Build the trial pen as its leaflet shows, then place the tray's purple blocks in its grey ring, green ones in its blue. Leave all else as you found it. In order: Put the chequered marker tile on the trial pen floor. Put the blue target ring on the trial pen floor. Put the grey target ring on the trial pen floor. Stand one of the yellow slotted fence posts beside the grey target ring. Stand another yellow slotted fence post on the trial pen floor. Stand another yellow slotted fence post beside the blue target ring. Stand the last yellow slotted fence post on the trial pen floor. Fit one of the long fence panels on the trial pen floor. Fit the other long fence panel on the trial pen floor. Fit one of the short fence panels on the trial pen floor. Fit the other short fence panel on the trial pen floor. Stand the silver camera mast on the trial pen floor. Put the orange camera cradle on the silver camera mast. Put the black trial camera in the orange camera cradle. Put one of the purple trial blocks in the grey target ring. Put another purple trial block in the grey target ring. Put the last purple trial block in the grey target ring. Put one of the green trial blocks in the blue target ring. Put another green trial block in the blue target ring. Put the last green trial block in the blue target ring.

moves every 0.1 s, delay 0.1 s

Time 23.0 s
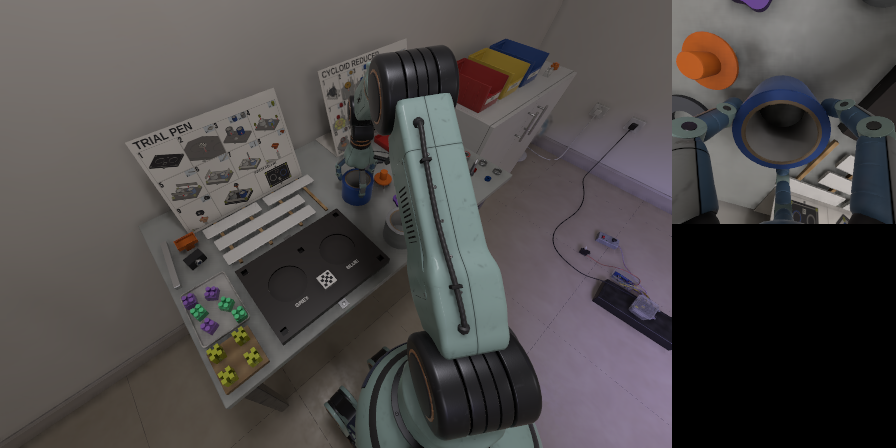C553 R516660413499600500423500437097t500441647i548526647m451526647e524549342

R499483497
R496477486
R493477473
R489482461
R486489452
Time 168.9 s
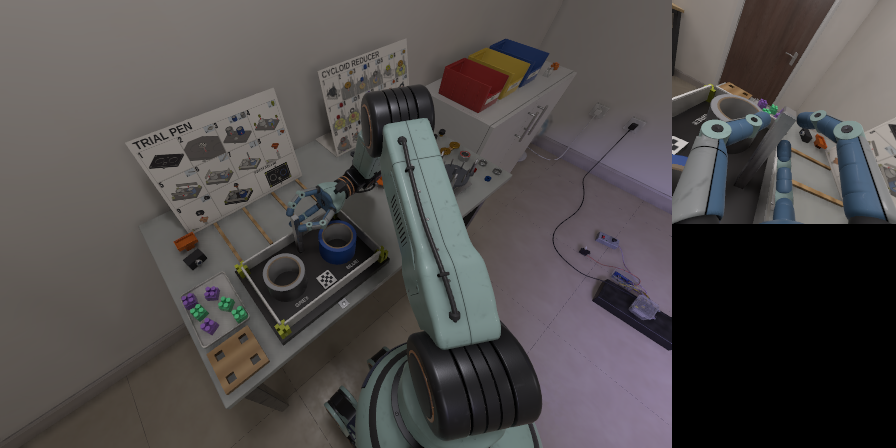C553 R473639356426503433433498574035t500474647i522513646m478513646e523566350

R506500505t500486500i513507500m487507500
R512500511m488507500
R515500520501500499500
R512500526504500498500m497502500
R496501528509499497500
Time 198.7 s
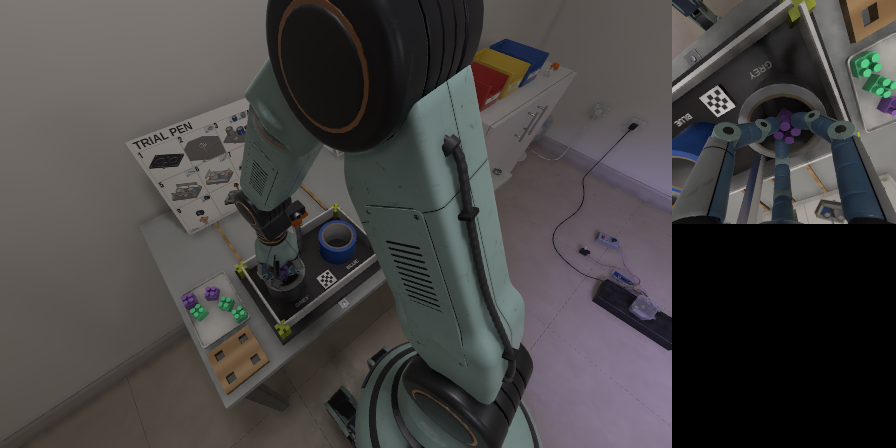C553 R467653328498600499406499535020t500486645i518508646m482508646e504519298

R500500500
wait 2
Ri495499498m505499498
Rt500499500i499500500m501500500
Rt500498500i502501500m498501500
Rt500496500i503502500m497502500
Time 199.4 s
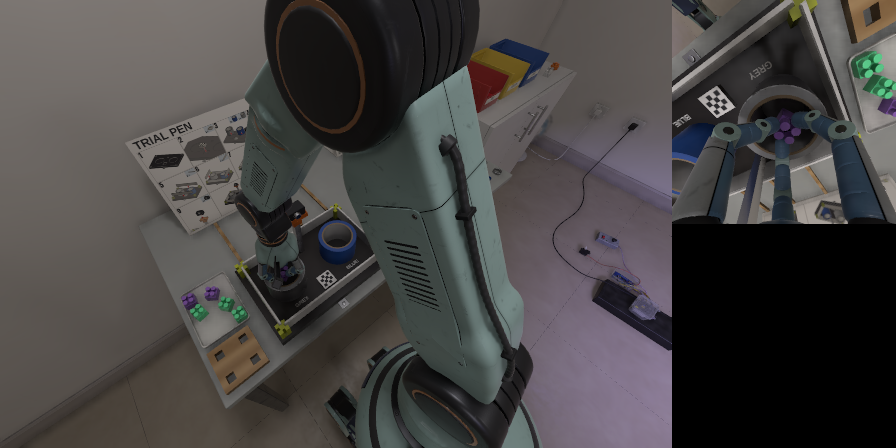C553 R467653328498600500406498535022t500485645i519508646m481508647e504519298

hold
hold
Rt500496501i500501500m500501500
Rt500496501i499501500m501501500
Ri499501500
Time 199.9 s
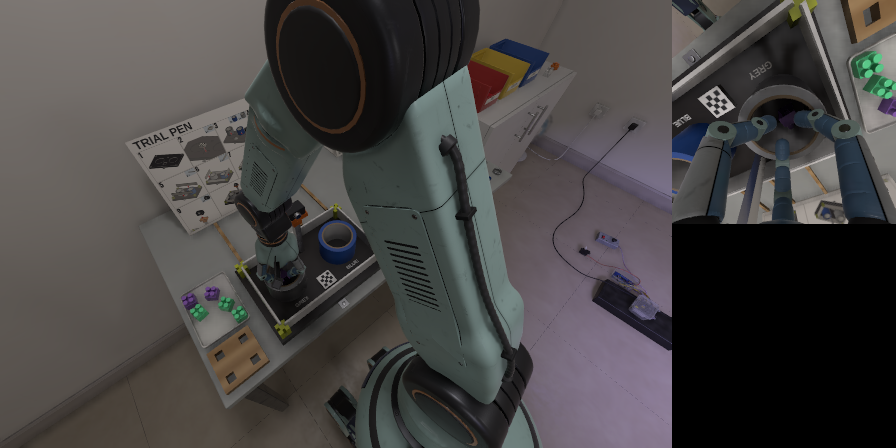C553 R467653328498600500406498535029t500480645i521510646m479510646e504519298

hold
Rt500499501i500501500
Rt500499501m500501500
Rt500499501i500501500
R500496500t500499500
R500490500t500499500
R497483500
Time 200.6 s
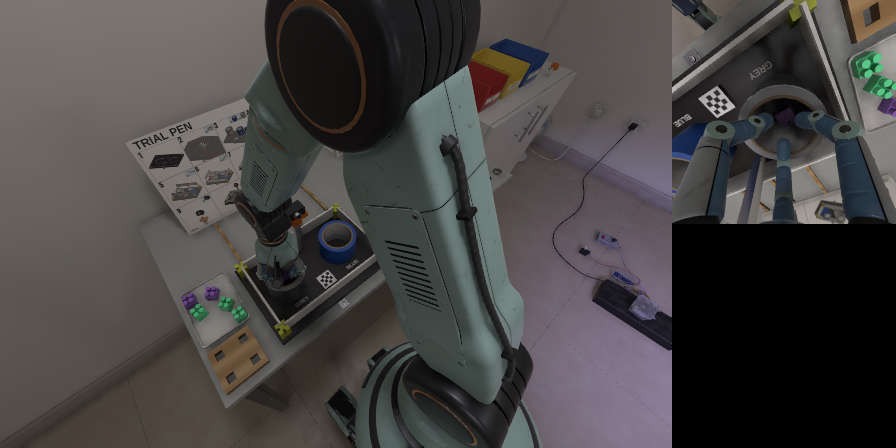C553 R467652328498600500406498535030t500477646i521511646m480511646e506518297

R492479499
R482484498t500497500i502502500m498502500
R469495497500500499500
R459505496
R453509495
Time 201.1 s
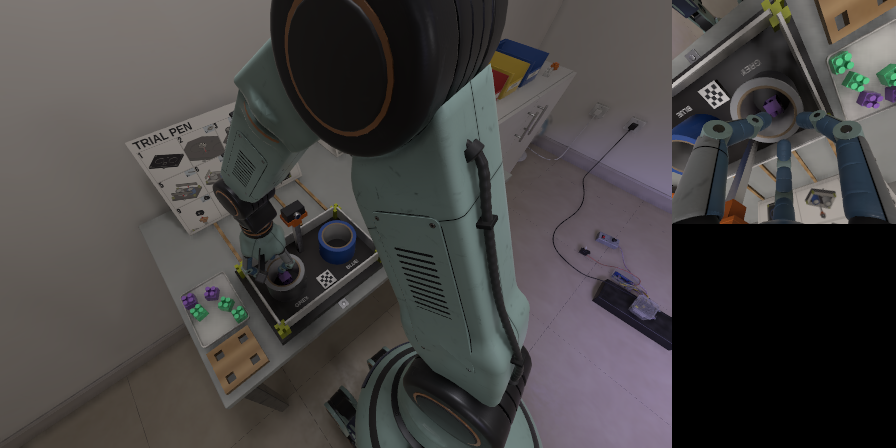C553 R457646327499600500406499535035t500474646i522513646m478513646e502519296

R451510495m499500500
R451510495
R452511495
R452511495500499500500
R457513495
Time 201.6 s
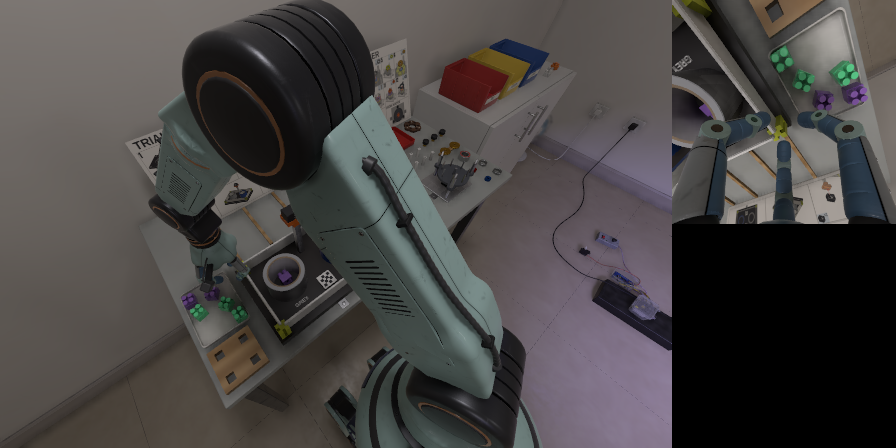C553 R431651325500600499406500535036t500474646i523513646m477513646e485530298

R467517496
R480518498
R491516499
R497511500
hold
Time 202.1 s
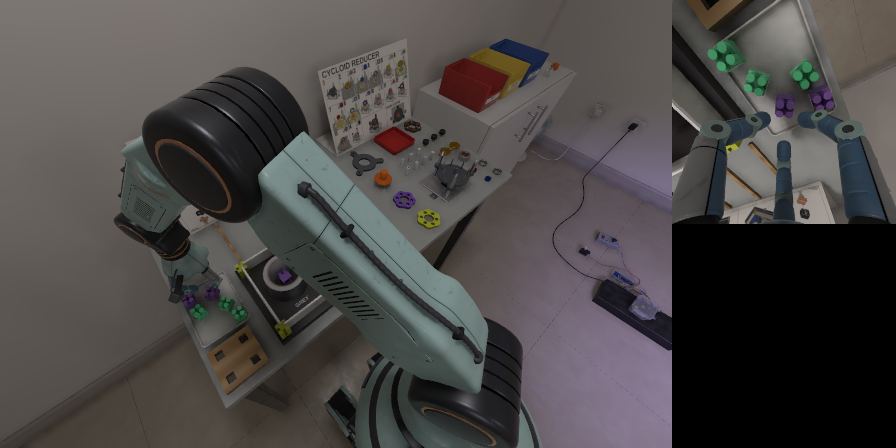C553 R418659323500600499406500535036t500474646i523513646m477513646e476539299

hold
hold
hold
hold
R501503500500503500500
R501506500500506500500
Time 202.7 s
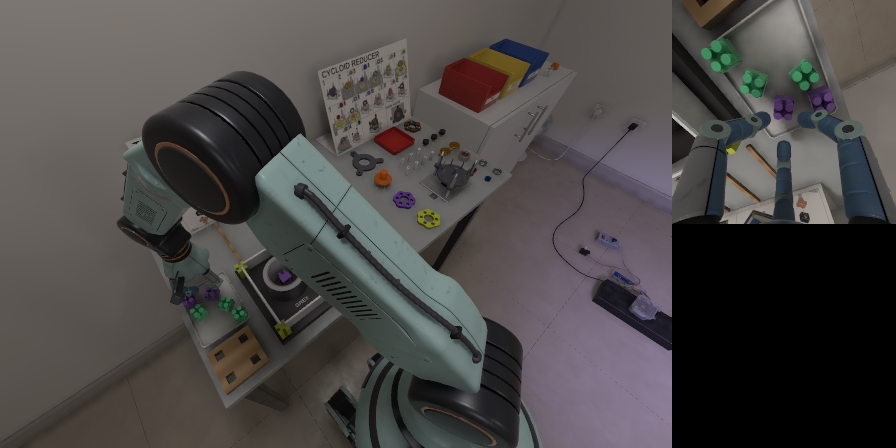C553 R418660323500600500406500535036t500474646i523513646m477513646e476539299

R501510500500508500500
R501513500501508500500
R500515500
R500515499500501500500
R500510500
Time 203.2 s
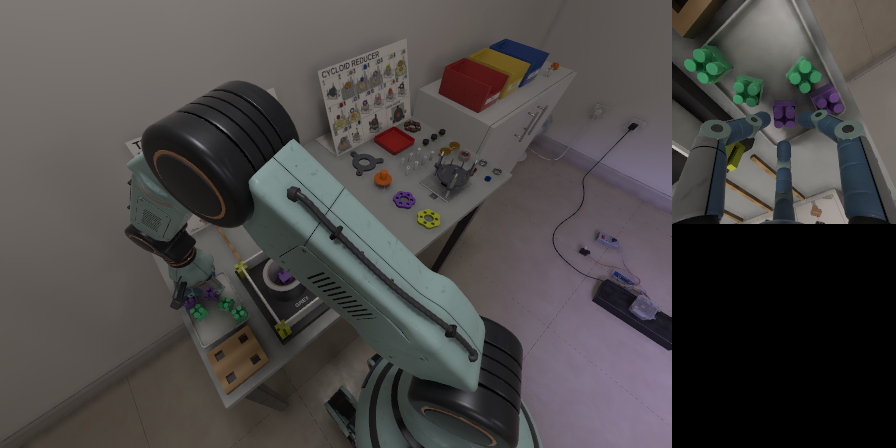C553 R418667323500600500411500545036t500474646i523513646m477513646e474543300

hold
hold
Rt500506500i495497500m505497500
Rt500512500i490494500m510494500
Rt500506500i495497500m505497500
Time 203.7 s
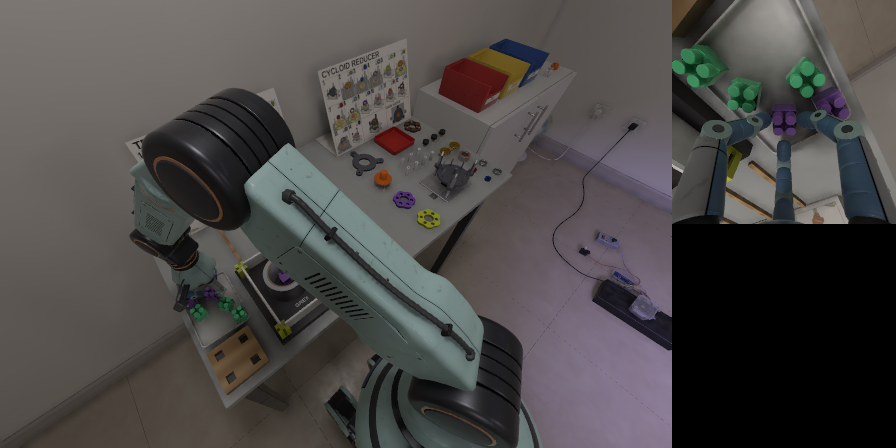C553 R418668323500600500411500545028t500479647i519512647m481511647e473543301

Rt500502499i496497498m504498498
Rt500504496i493494495m504498496
hold
Rt500508497i492493496m505497498
Ri494492497
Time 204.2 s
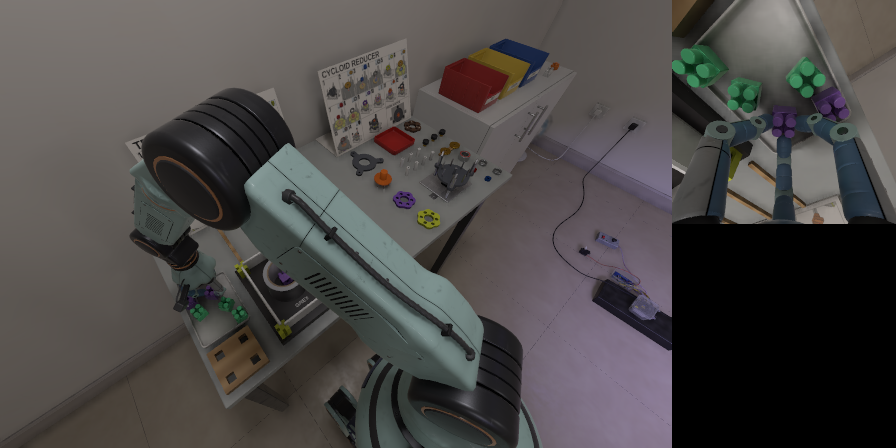C553 R418668323500600500411500545021t500479646i516512646m487508643e473543301

hold
Ri495491497
hold
R500499500
R500492500
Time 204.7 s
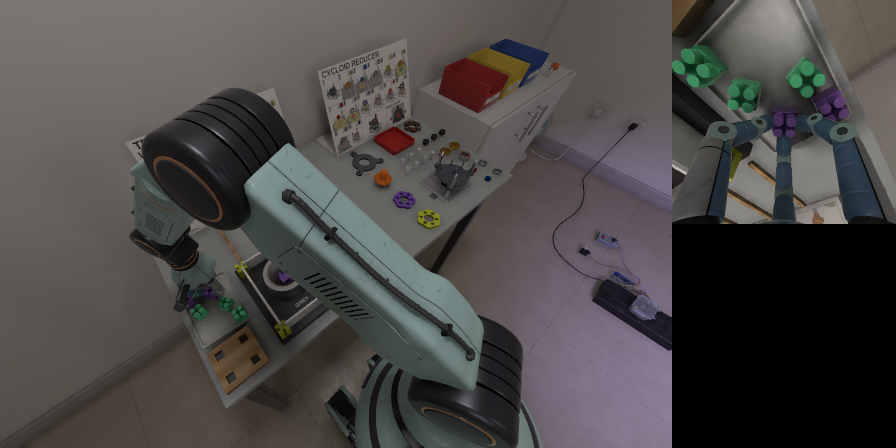C553 R418668323500600500411500545019t500480646i517512646m489506643e473543301

R501484500i494490496
R506473500
R512465501500499500500
R522461502500498500500
R531462503499497499500
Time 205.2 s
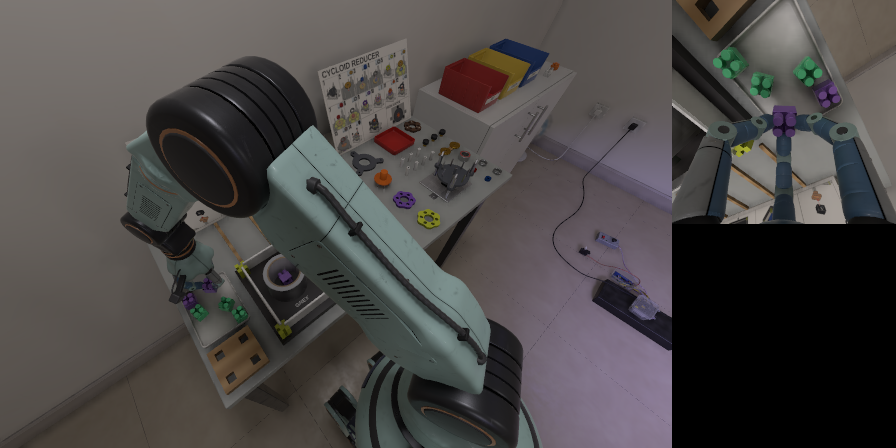C553 R424653324499600500410499544019t500480646i517512646m489506643e482532298

R539466504499496499500
R543473504500495499500
R548483505500495499500
R551493505499495498500
R552498505499495498500
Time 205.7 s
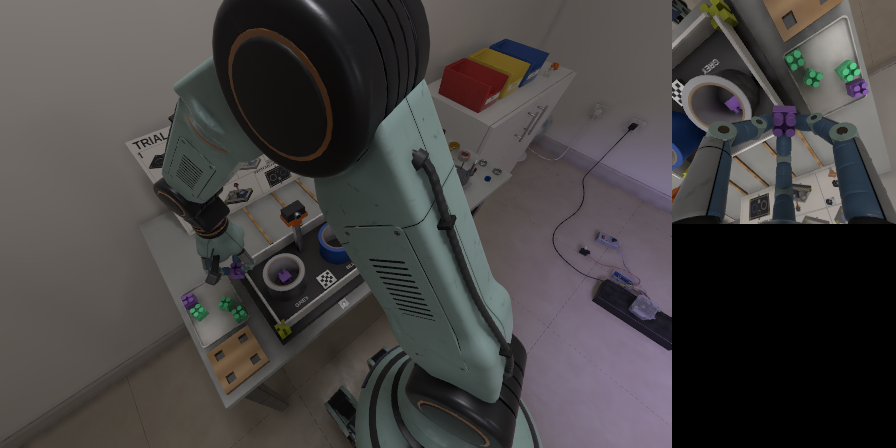C553 R448641326500600500407500536019t500480646i517512646m490506643e501518294

R549501504500495499500
R541507503500496499500i495490497
R531514503500497499500
R517520502
R506523500
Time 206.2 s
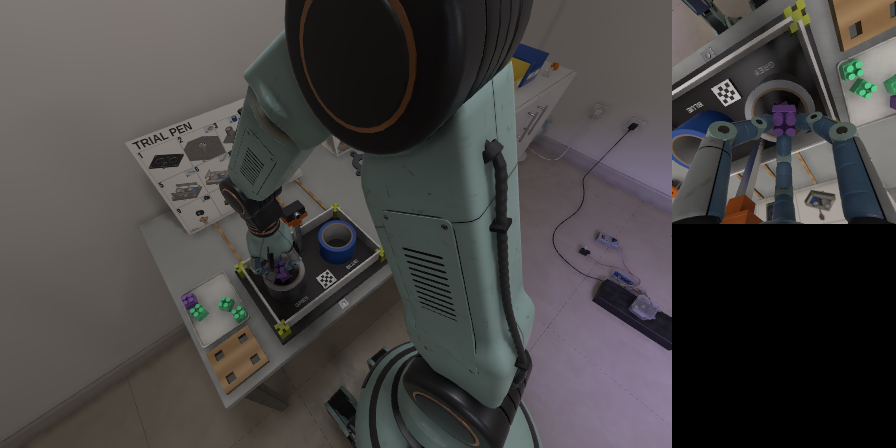C553 R467646327501600499405501530019t500480646i518511647m490506643e508516295

R501521500500500499500
R500516500
R500508500
hold
R500500500
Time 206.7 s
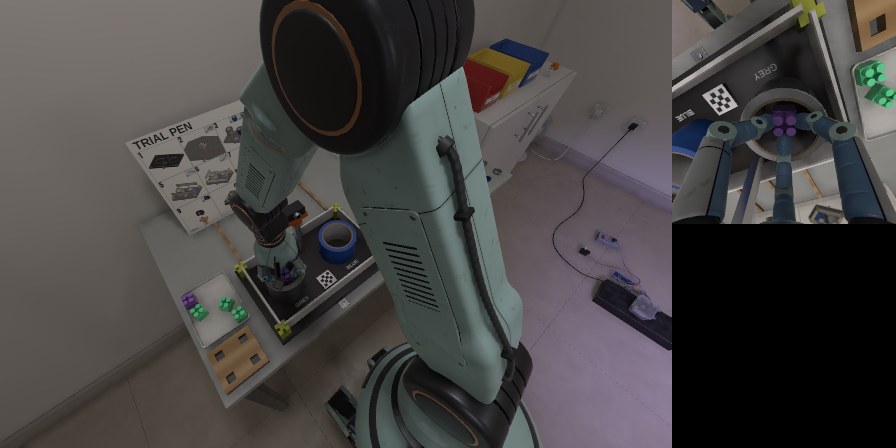C553 R467653327502600499405502530020t500480646i518511647m490506643e504519298

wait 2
Rt500503499i496495498
Rt500499500i499500500
Rt500498500i502501500m498501500
Rt500498500
hold
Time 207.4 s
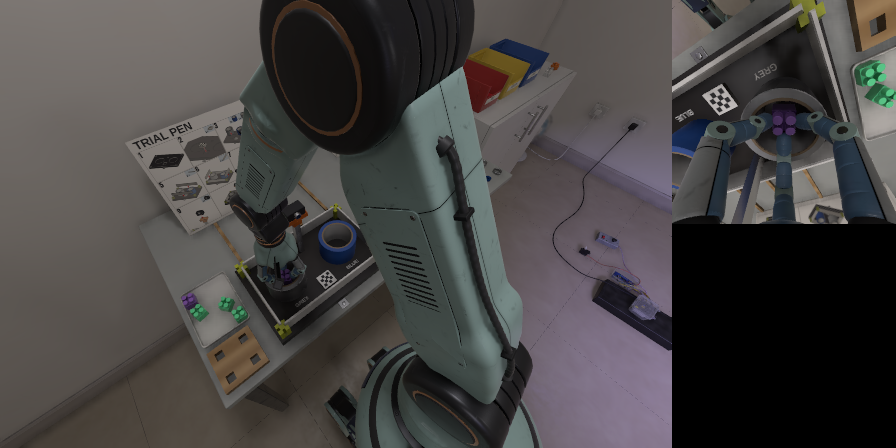C553 R467653327502600499405502530023t500477647i520512647m489507643e504519298

Ri501500500
Rm499501500
Rm495503502
Rm494504503
Rm494503503
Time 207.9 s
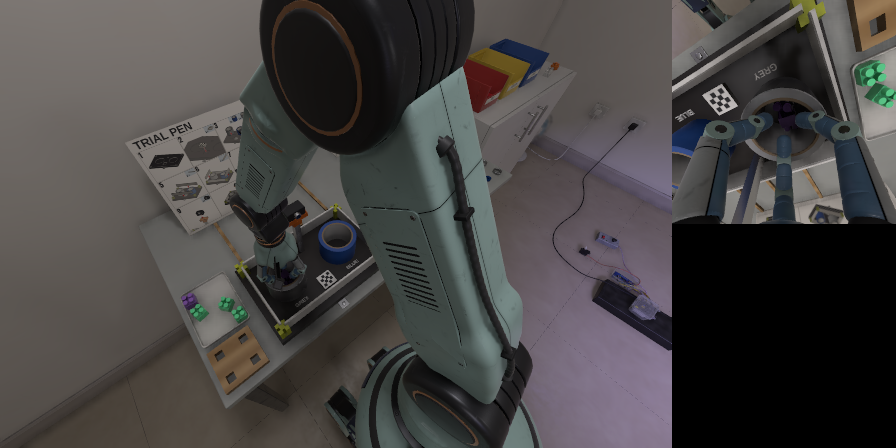C553 R467653327502600499405502530027t500477647i521512647m485509645e504519298

Rm496502502
Rm497501501
R500495500
R500488500m499501500
R496482499500499500500
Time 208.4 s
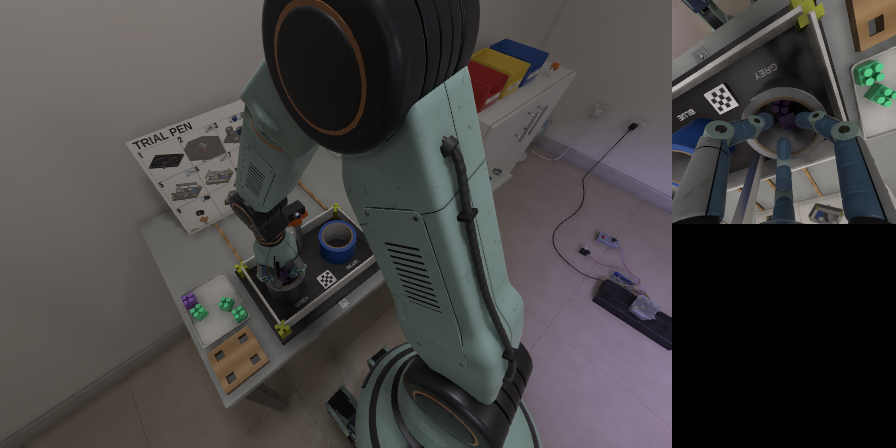C553 R467651327501600499405502530030t500477647i521512647m480511646e505518297

R490479498500498500500t500499500m499501500
R478484497500496500500t500497500i502501499m497502500
R465496495500495500500t500497500
R455505494500493500500i502501500
R451508492500492501500
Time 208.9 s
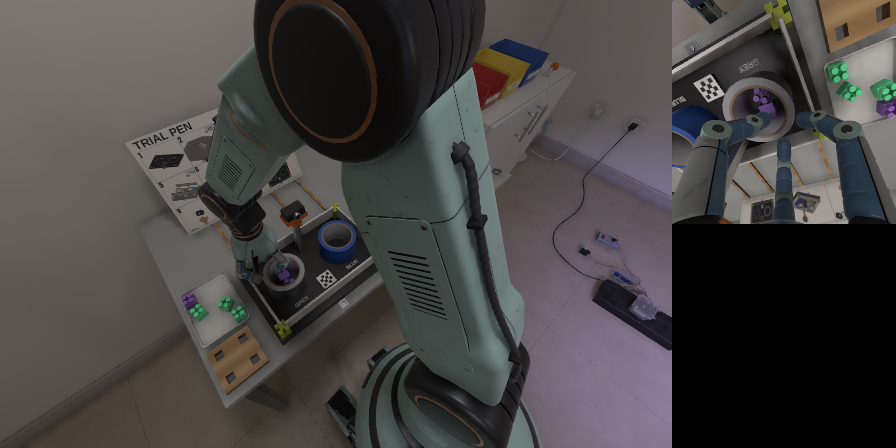C553 R453646325502600500402502522036t500474647i522513646m478513646e501519295

R450509492500492501500
R450509492500492501500
R450509492500492501500
R450508492500492502500
R450508492500492502500
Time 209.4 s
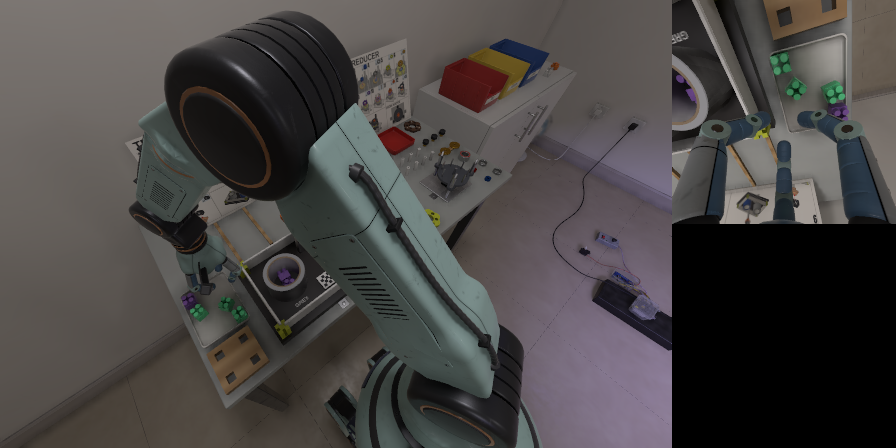C553 R426650321501600500400501507037t500474647i523513647m477513646e484530296

R451509492500492501500
R457512493500493501500
R466516495500495501500
R479517497500497501500
R491516498
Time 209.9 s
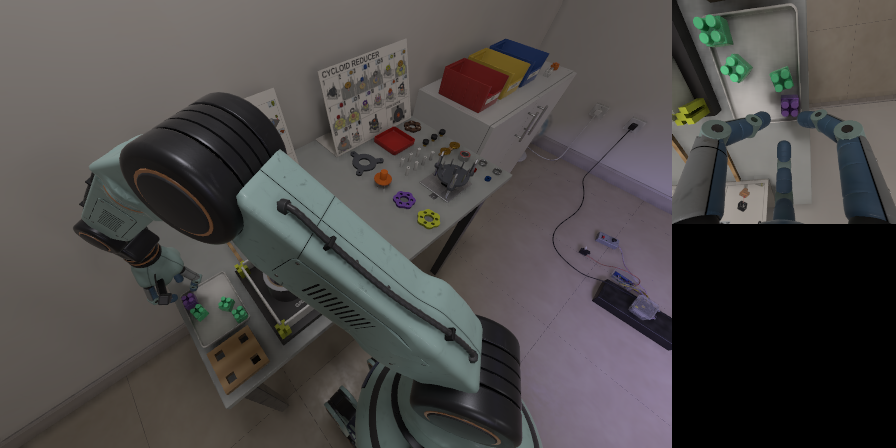C553 R406656318501600500400501496037t500474647i523513647m477513646e472542296

R498511500
hold
hold
hold
hold
R500509500
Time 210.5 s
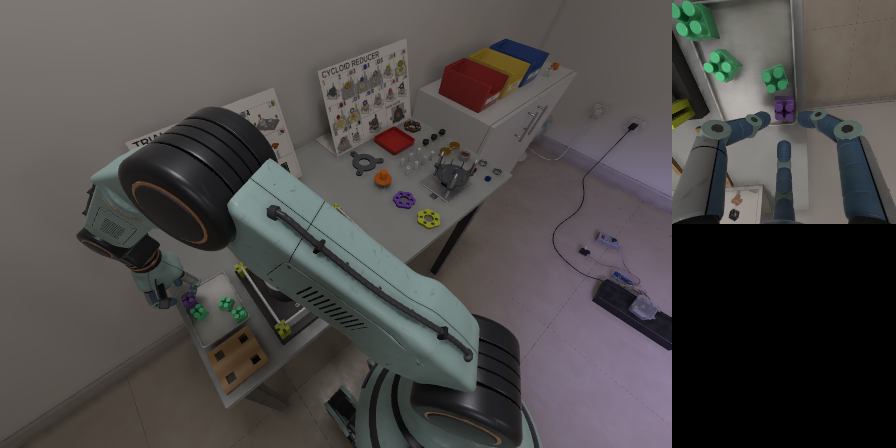C553 R404660318500600500400500495037t500474647i523513647m477513646e470545296

R500517500500499501500
R500520500
R500517500
R500510500
hold
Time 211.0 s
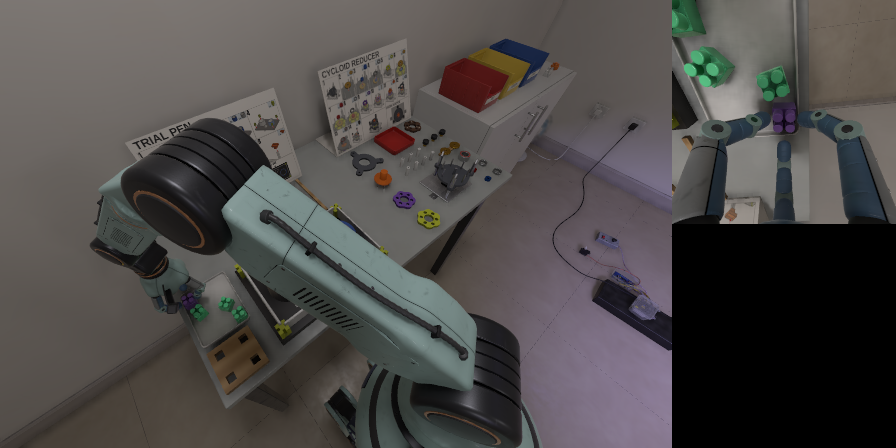C553 R404668318499600500400499495037t500474647i523513647m477513646e467549297

hold
Rt500512500i490494500m510494500
hold
Rt500504500i497499499m503498500
Rt500502497i495496496m502499498
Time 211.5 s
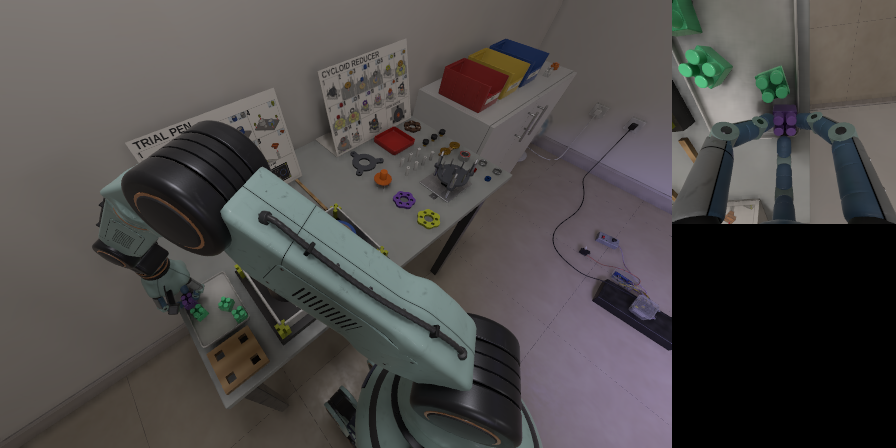C553 R404668318499600500400499495024t500480648i518513648m485509647e467549297

Rt500504496i492492494m503498496
hold
Rt500508498i492492497m505497498
Ri494492497
Rt500508497
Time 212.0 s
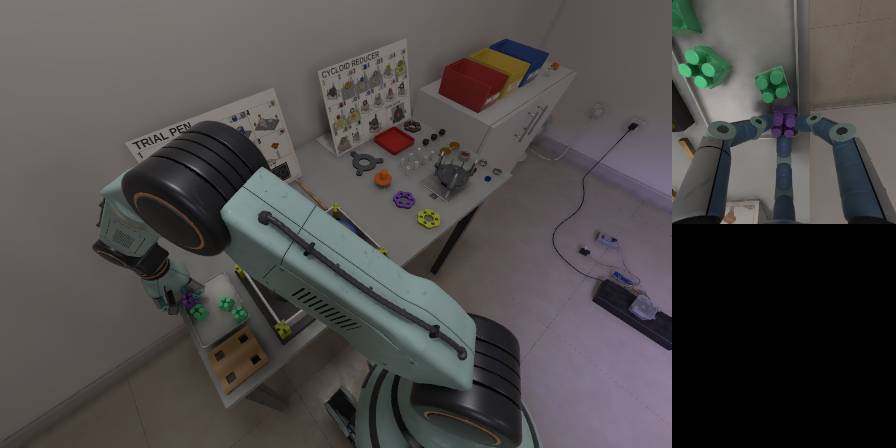C553 R404668318499600500400499495020t500480647i516512646m489507643e467549297

Rt500507497
hold
R500496500
R500489500i494490496
R504478500
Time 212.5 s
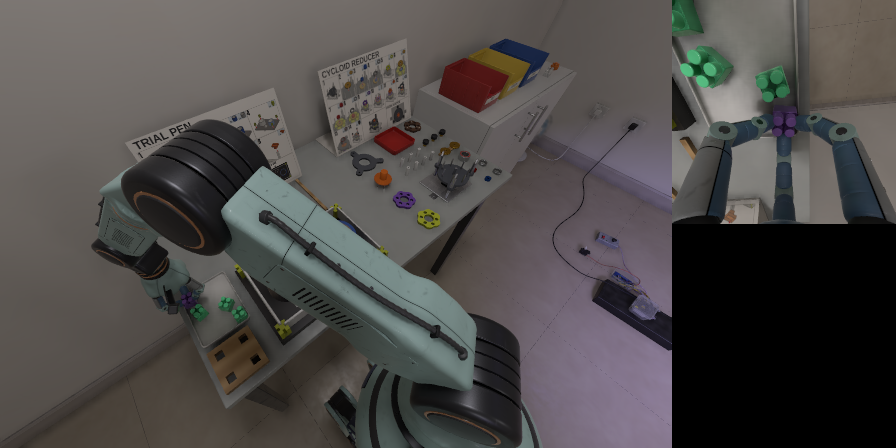C553 R404666318499600500400499495019t500480647i517512647m489506643e468548297

R510468501
R520464504500500499500
R530465506
R538467507i495490496
R544471507499500499500
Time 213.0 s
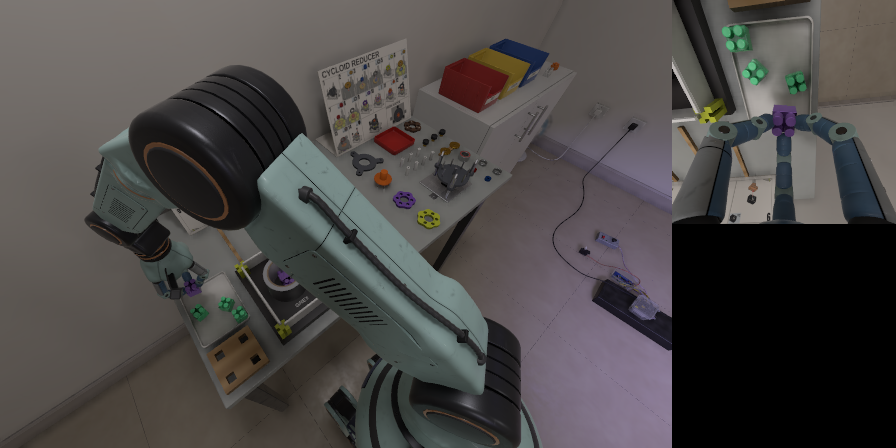C553 R417648320499600500400499495019t500480647i517511647m489506643e481532295

R547477508499499498500
R550485509
R551493509
R553498509500499498500
R552500509
